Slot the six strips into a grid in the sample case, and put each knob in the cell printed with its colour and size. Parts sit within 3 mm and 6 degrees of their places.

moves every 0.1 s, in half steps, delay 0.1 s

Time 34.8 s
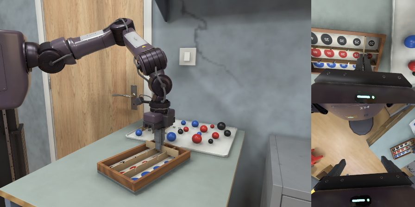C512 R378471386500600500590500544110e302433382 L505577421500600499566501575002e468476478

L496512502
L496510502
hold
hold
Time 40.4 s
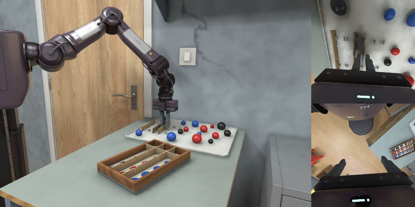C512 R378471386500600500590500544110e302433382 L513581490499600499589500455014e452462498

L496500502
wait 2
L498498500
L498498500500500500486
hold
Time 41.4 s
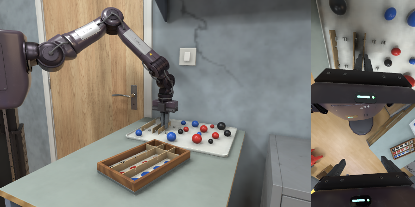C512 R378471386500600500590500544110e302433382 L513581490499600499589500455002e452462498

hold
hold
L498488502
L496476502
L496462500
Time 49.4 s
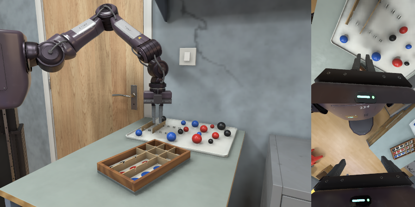C512 R378471386500600500590500544110e302433382 L504566471499600499600501491014e446456500

L504502592502540498500
L500506582500534500500
L501510566500528500500
L501514550500522500500
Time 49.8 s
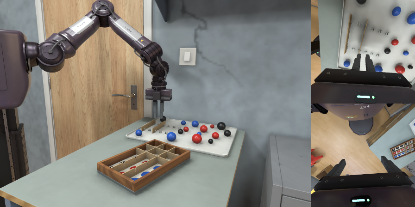C512 R378471386500600500590500544110e302433382 L506568489499600499593501464014e443454501

L500518532500516498500
L499520518500512498500
L497516508
L498508504500502500500
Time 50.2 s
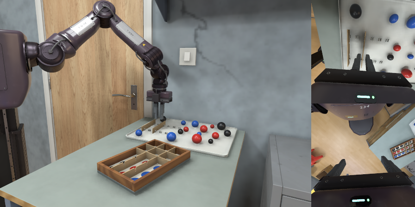C512 R378471386500600500590500544110e302433382 L506572493499600499590500456014e444455501

L498502502
hold
hold
hold
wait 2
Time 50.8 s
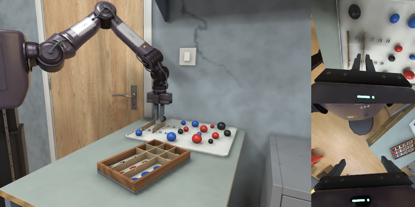C512 R378471386500600500590500544110e302433382 L506573494499600499589500455014e445455501

L496498500
hold
L498498500
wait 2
L498510502
L500520502
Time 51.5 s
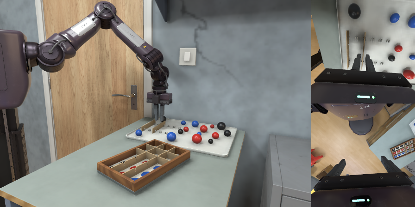C512 R378471386500600500590500544110e302433382 L506574493499600499589500455014e445456501

L500524502
L498524502
L496520502500502500500
L498514502
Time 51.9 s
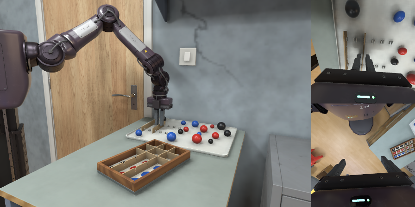C512 R378471386500600500590500544110e302433382 L506580494499600499589501455014e448459502

L498510500
L496506500
hold
L498498502
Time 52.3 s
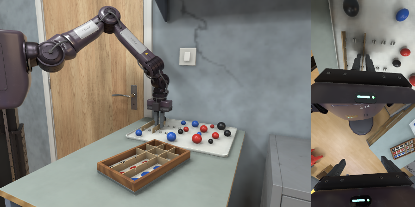C512 R378471386500600500590500544110e302433382 L506581494499600499589501455014e449460502

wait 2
L496498500500500500486
hold
L498498502
hold
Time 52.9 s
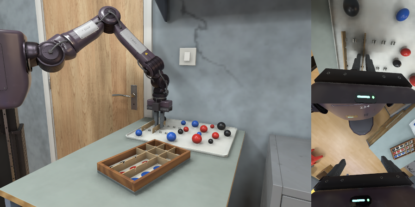C512 R378471386500600500590500544110e302433382 L506581494499600499589501455014e449460502

hold
hold
hold
hold
L498488500
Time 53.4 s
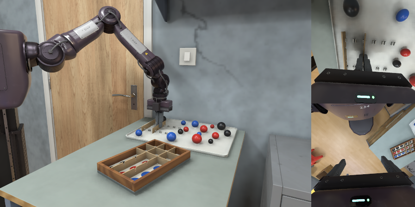C512 R378471386500600500590500544110e302433382 L506581494499600499589501455002e449460502

L498476500
L496460500
L496450496500502498500
L492444473500514500500
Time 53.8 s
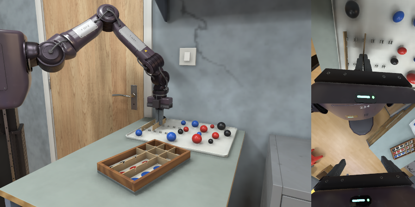C512 R378471386500600500590500544110e302433382 L506575494499600499589500454002e445456501

L488446447500530500500
L485464423500544500500
L482482409500552500500e507480462
L483494403500556502500
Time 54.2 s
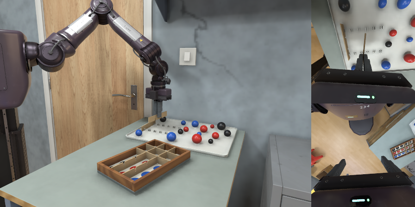C512 R378471386500600500590500544110e302433382 L504566480499600500574500433002e443449495

L483500403500556500500e522502473
L483500401498556500500e525514486
L483498401498556500500
L481498400498556500500
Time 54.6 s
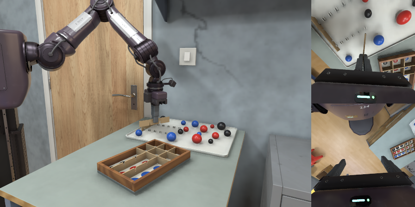C512 R378471386500600500590500544110e302433382 L500565457499600500538500408002e447450489

L481498398500556500500
L481498396500556500500e535516458
L483498397498556500500e533518458
L485496399498556500500
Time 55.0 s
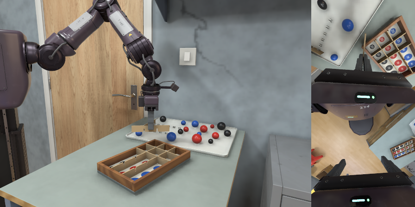C512 R378471386500600500590500544110e302433382 L496565434499600501495501400002e454452479

L483498401500556500500e524512436
L484500407500552502500e524518438
L486502417500548502500e522518437
L489504433500540502500e520520447
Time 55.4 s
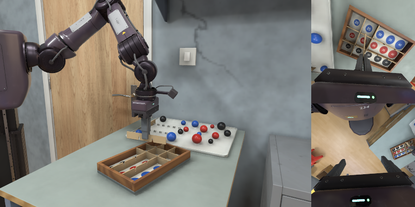C512 R378471386500600500590500544110e302433382 L493566413498600502455501411002e458455465

L490510447500530504500e519524455
L490514465502522504500e516526465
L491516479502516502500
L493512489502510502500
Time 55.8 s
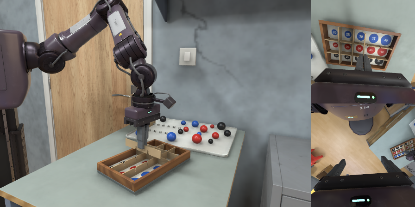C512 R378471386500600500590500544110e302433382 L491569402496600504436500423002e461459458

L496506496502504502500
L496502500
hold
hold
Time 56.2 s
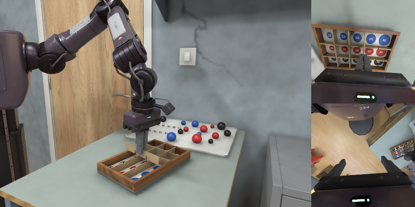C512 R378471386500600500590500544110e302433382 L491571401495600505434500425002e462460456

hold
hold
L498504502
L498510502
L498510502
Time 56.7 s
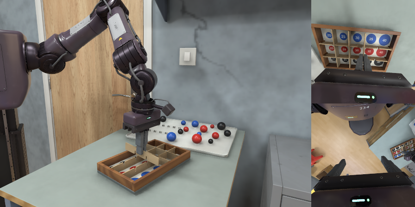C512 R378471386500600500590500544110e302433382 L491572401495600505434500425002e462461455

L498508502
L500506500
L500504498498500498500
L498504500496500494500
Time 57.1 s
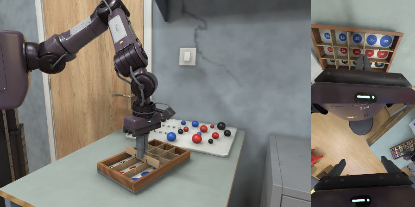C512 R378471386500600500590500544110e302433382 L491574401495600505434500425002e463462455

L498506502493500491500
L496512502
L496514502498500498500
L498516502
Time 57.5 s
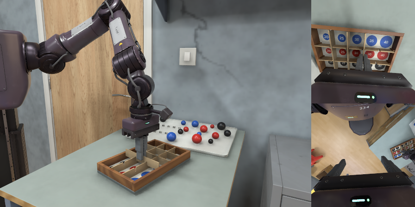C512 R378471386500600500590500544110e302433382 L491577401499600501434500425002e463463457

L498514500
L496510502
L496506502
L496508502
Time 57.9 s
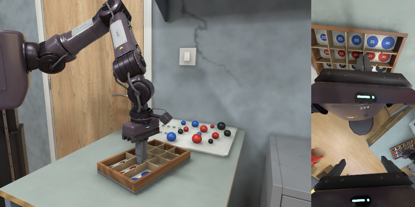C512 R378471386500600500590499544110e302433382 L491579401499600501434501425002e464464456

hold
L496508502498500500500
hold
L496508502498500500514
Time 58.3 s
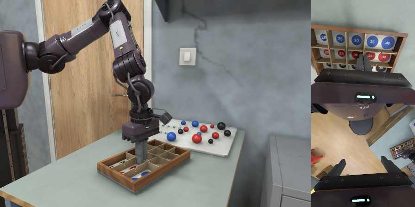C512 R378471386500600500590500544110e302433382 L491579401499600501434500425002e464464456

L496508502498500500510
hold
hold
hold
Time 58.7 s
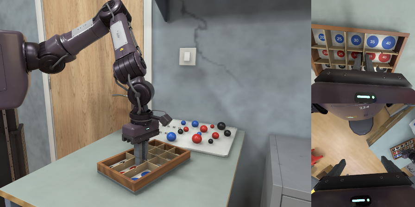C512 R378471386500600501590500544110e302433382 L491580401499600501434500425012e464464456

L496494502500500498500
hold
hold
hold
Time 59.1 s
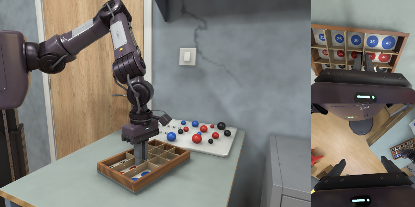C512 R378471386500600500590499544110e302433382 L491580401500600501434500425012e464464456

hold
hold
L498498502
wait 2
L498484502
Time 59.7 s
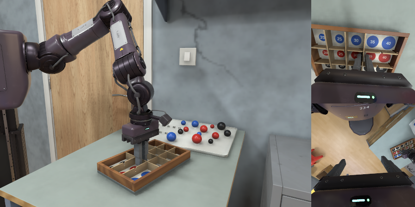C512 R378471386500600500590500544110e302433382 L491580401500600501434500425012e464464456

L498470504
L497454510500492500500
L496446524500480500505
L498452552500466500500
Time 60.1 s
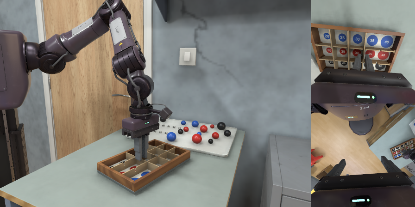C512 R378471386500600501590500544110e302433382 L491571403500600501439500421012e462460462

L498464582500454500500
L499480598500450500500
L499492602500448500505
L499498602502446500505
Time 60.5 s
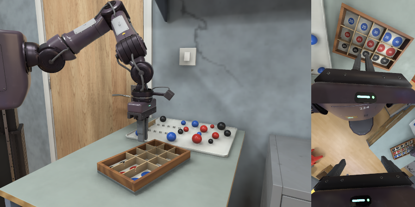C512 R378471387500600500590500544110e302433382 L492566423499600499473499404012e459462483

L497500604502448500505e468492564
L497500606502448500500
L499498606502448500497
L499498606502448500500
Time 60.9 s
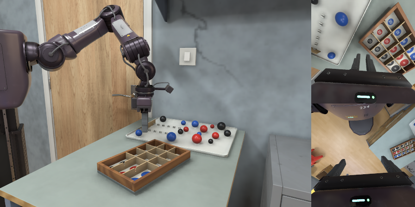C512 R378471386500600501590499544110e302433382 L492566444499600500509500400017e451459498

L499498604500448500500
L499498602500448500500
L499498602502448500500
L499498602502448500500
